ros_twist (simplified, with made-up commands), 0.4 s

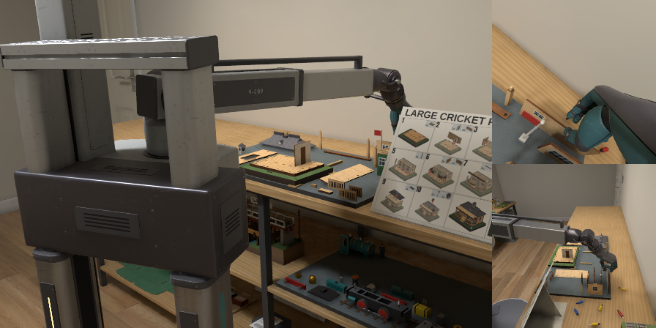R 813 -385 112, 0 0 -100, 92 -40 0, 14, tips 15 33 122, 24 62 123, 7 63 123, -9 31 79, -18 32 70. Base. Camera -1029 -689 550, 87 41 -27, 42 -91 -5

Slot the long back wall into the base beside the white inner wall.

twist: {linear: {x: 0.003, y: 0.000, z: -0.003}, angular: {x: 0.00, y: 0.00, z: 0.00}}
gripper: {position: 0.014}
thumb: {thumb_x: 0.000, thumb_y: 0.000, thumb_z: 0.000}
index: {index_x: 0.000, index_y: 0.000, index_z: 0.000}
middle: {middle_x: 0.000, middle_y: 0.000, middle_z: 0.000}
ring: {ring_x: 0.000, ring_y: 0.000, ring_z: 0.000}
little: {little_x: 0.000, little_y: 0.000, little_z: 0.000}
cmd_vel: {linear: {x: 0.000, y: 0.000}, angular: {z: 0.000}}
